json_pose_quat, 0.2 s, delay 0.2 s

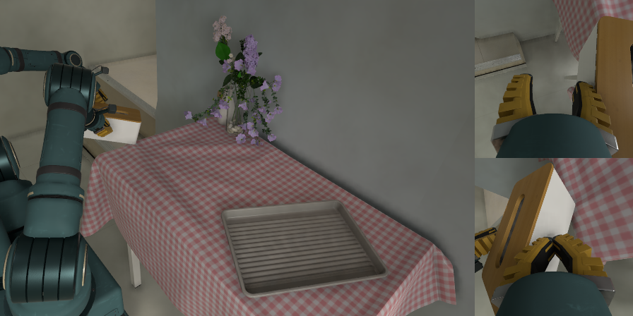R 448 411 102, 64 30 -71, -13 -87 -48, 0. L 529 590 97, 44 -26 -86, -42 -91 5, 59. Camera -12 -640 779, 61 55 -57, 72 -69 11
{"right": {"position": [0.448, 0.411, 0.102], "rotation": [0.211, -0.914, 0.143, -0.315], "gripper": 0.000}, "left": {"position": [0.529, 0.590, 0.097], "rotation": [0.082, 0.943, -0.200, 0.252], "gripper": 0.059}}

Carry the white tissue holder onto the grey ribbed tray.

{"right": {"position": [0.455, 0.460, 0.108], "rotation": [0.206, -0.908, 0.225, -0.288]}, "left": {"position": [0.555, 0.600, 0.103], "rotation": [0.095, 0.932, -0.283, 0.206], "gripper": 0.071}}
